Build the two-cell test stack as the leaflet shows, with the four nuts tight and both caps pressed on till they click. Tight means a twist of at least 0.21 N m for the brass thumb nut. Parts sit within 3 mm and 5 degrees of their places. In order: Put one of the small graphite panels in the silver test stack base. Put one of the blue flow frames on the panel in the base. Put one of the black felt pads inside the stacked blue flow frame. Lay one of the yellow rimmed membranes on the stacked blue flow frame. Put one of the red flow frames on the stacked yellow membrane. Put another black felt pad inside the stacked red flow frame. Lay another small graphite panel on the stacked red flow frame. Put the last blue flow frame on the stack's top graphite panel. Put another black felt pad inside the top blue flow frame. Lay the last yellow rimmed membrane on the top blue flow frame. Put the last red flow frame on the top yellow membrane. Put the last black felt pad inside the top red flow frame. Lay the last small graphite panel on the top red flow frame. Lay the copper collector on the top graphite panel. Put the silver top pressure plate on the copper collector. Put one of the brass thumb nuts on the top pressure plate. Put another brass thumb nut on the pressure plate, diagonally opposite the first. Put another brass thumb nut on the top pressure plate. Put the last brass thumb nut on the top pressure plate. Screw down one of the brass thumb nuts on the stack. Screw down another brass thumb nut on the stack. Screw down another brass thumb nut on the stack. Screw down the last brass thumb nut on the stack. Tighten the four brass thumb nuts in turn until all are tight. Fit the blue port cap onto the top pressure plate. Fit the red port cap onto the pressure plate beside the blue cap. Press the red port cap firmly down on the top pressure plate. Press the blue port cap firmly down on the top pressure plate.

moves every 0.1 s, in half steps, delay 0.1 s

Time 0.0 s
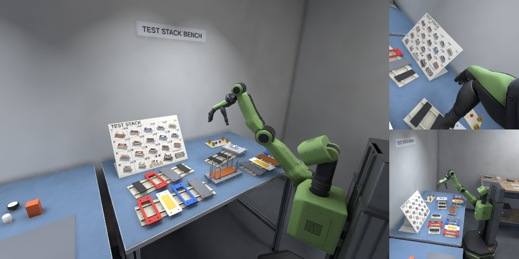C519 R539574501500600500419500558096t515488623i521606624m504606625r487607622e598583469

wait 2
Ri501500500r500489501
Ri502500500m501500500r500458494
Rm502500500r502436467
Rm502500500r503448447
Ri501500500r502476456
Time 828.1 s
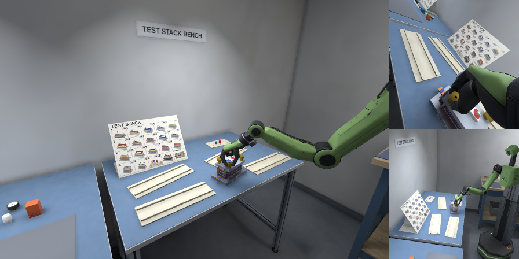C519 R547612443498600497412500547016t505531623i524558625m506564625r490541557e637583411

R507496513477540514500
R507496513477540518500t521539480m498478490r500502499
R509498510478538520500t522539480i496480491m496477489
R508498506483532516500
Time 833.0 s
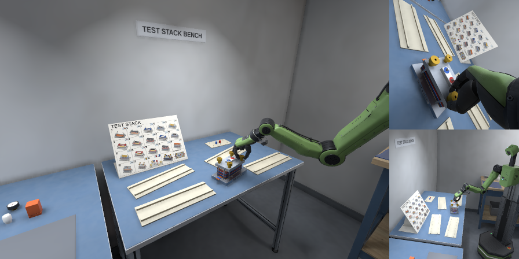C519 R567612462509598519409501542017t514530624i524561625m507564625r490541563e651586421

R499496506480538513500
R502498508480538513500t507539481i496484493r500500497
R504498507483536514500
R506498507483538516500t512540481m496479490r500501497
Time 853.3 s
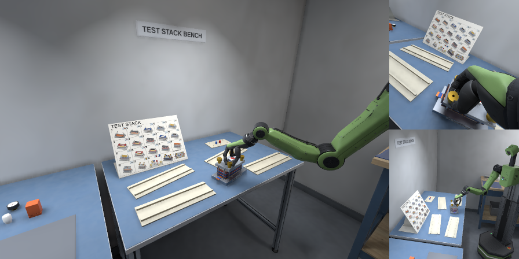C519 R548611444480596482432500573016t505532623i524562625m507564625r490543556e642585412

Rt500497500i499503500m499503500
Rt501496500i499504500m499504500
Rt505490501i500509500m500508501r500498504
Rt507492501m501505500r500497506
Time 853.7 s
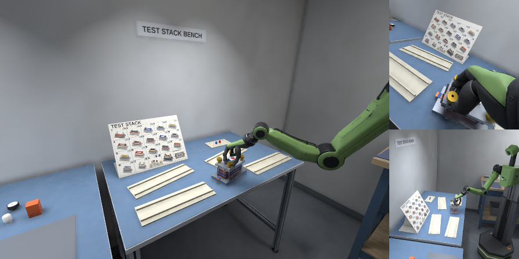C519 R548611444480596482433500574025t505528623i523566626m505568625r490543556e642585412

Rt508495501i500505500m501503500r500497507
Ri500501500r500499506
R500498500
R500496500t502501500
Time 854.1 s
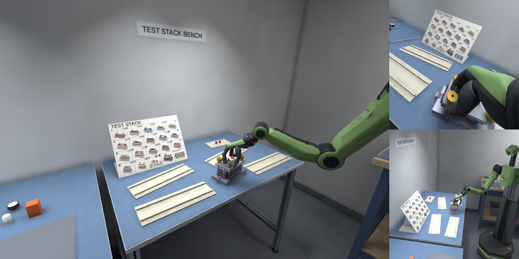C519 R548611444480596482433500574036t513521624i523573626m506572625r490540564e642585412

R500492500r500501501
R500484500
R500476500r500500501
R500472500500500500500
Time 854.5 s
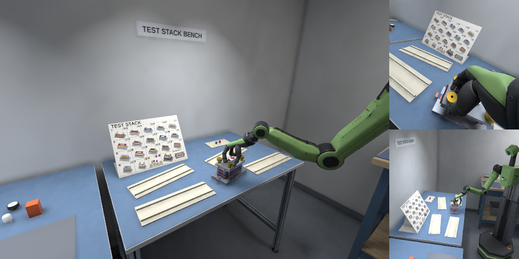C519 R548609444480596482433500574036t515522624i524572626m506572625r490540566e641585412

R500474500
R500484500
hold
hold
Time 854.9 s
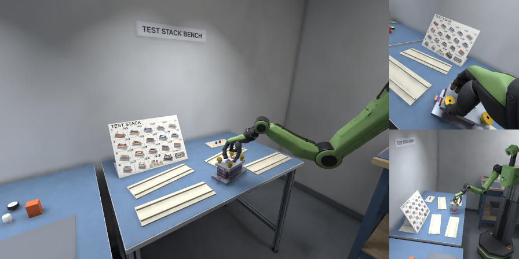C519 R548604445480596482433500574036t515522624i524572626m506572625r490540566e640584413

R500500498502498500500
R500500498505492497500
R497498497513480493500
R497498495522468491500
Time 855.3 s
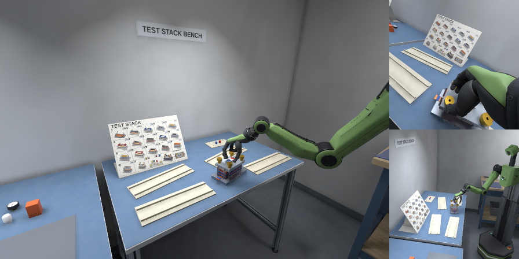C519 R548604444483597485427498569036t515522624i524572626m506572625r490540566e639584413

R496500493528458487500
R496500493531454484500
R496498493533452484500
R498500492534450486500
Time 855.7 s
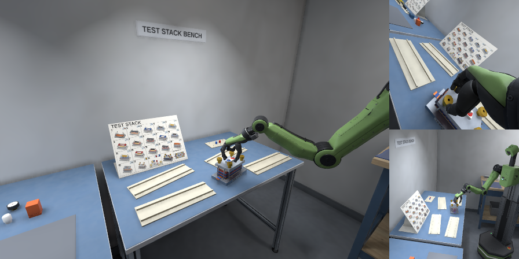C519 R548604444496600504409494540036t515522624i524572626m506572625r490540566e637583411

R498502492534450486500
R498504492531454484500
R497518495522466489500
R497532497515478492500
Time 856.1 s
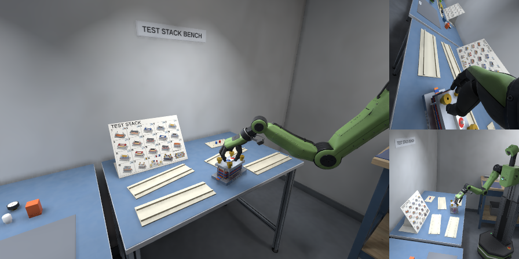C519 R547606443501597526400499507036t515522624i524572626m506572625r490540566e636583409

R500534498
R502524500
R502512500
R500504500500500500500
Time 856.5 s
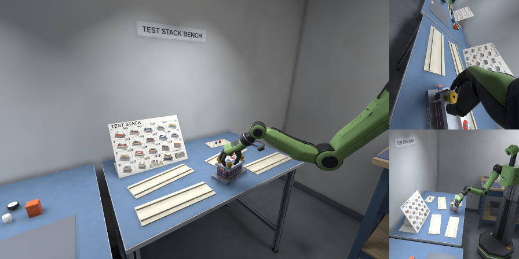C519 R547611443501596528400500503036t515522624i524572626m506572625r490540566e637584408

hold
hold
Rt500504500i500495500m500496500
R500498498t500511500i500487500m500488500
Rt500511500
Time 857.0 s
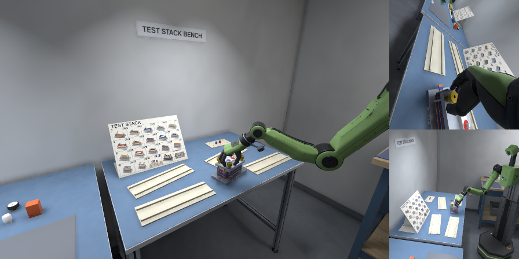C519 R547611443501596528400500503027t515525624i524568626m506568625r490540566e637584408

Rt500511500i500491500m500489500
R500500500498502500500t501506498i499496498m500497498
R500500502498504500500t502522492i498489496m499490495r500500498
R500500502496508501500t504536484i497483493m499484491r500500497
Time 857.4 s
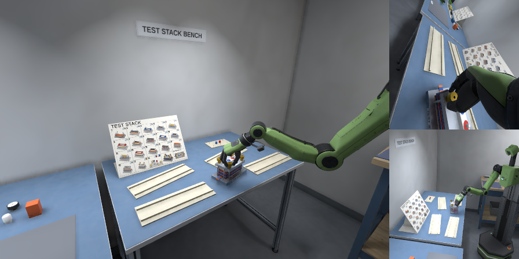C519 R547611443501596527400500504020t515528625i524562626m506564626r490540566e637583408

R499498502490512502500t505539481i497481492m499481490
R499498504484522502500t505539482i497479492m499479490r500500497
R499498506478532503500t506539481r500500497
R499498506477536506500i496481492
